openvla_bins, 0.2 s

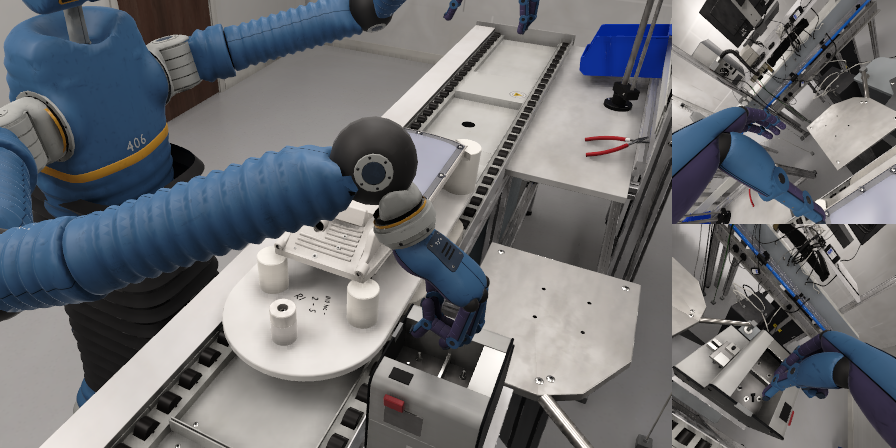R 114 129 677, -8 78 62, 89 34 -31, 7, tips 16 24 144, 15 58 142, 6 35 80, -9 32 70. L 273 -374 1050, -1 81 59, -89 -28 37, 116, tips 15 27 139, 23 -111 142, 6 -111 142, -11 -111 137. Camera 860, 0 -81 -59

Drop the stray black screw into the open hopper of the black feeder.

124 104 114 128 128 128 31 128 123 128 128 133 128 128 128 128 128 128 128 128 128 128 128 128 128 255 128 128 128 128 128 128 128 128 128 128 128 128
